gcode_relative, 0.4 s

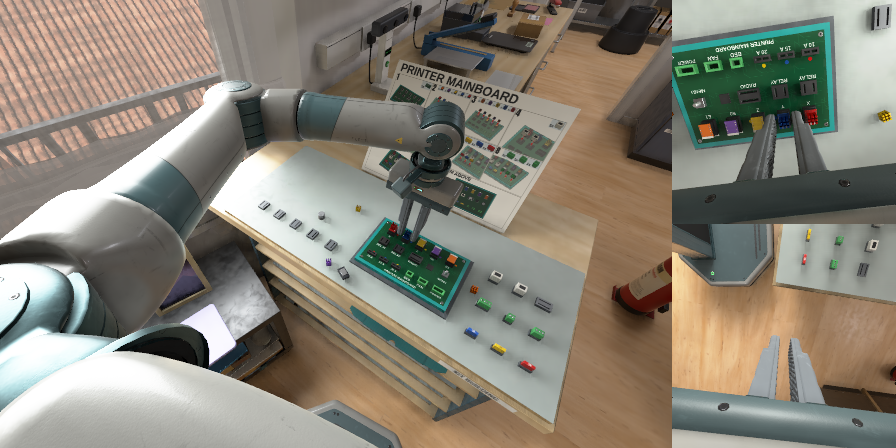R 343 -340 1087, 0 0 -100, 99 -16 0, 13. L 558 67 900, 0 0 -100, 16 99 0, 21. Base. Camera 123 32 1425, 56 28 -78, 45 -90 0

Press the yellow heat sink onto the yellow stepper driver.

T2 G91 G1 X0.1 Y0.6 Z5.9 A0.0 B0.0 C0.0 S19.0
